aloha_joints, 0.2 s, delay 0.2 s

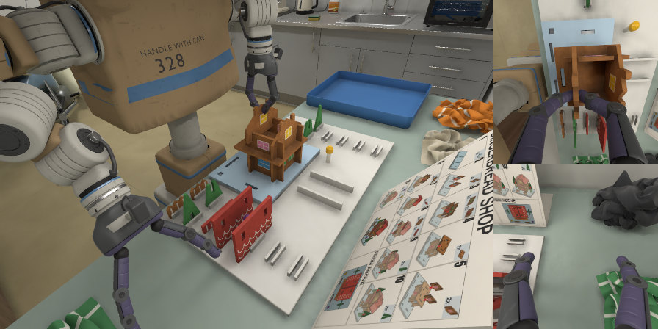R joints 111 73 -125 131 -45 -39 -137, 434 -377 160, 67 0 -74, 0 -100 0, 126, tips 0 -75 146, 0 74 146. L joints 123 4 -103 124 -63 21 30, 259 80 207, -1 0 -100, 100 0 -1, 1, tips 0 9 145, 0 -8 145. Torso joints 521. Base. Camera 654 -454 528, -52 60 -61, 78 62 -7
[2.147, 0.078, -1.804, 2.162, -1.100, 0.364, 0.532, 0.01, 0.000, 0.009, 0.145, 0.000, -0.008, 0.145, 1.933, 1.266, -2.183, 2.279, -0.778, -0.676, -2.386, 1.00, 0.000, -0.075, 0.146, 0.000, 0.074, 0.146, 0.521, 0.000, 0.000, 0.000]

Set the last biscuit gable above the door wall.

[2.115, 0.065, -1.826, 2.163, -1.095, 0.321, 0.533, 0.00, 0.000, -0.010, 0.134, 0.000, 0.021, 0.128, 1.933, 1.267, -2.183, 2.279, -0.778, -0.677, -2.387, 1.00, 0.000, -0.074, 0.146, 0.000, 0.074, 0.147, 0.521, 0.000, 0.000, 0.000]
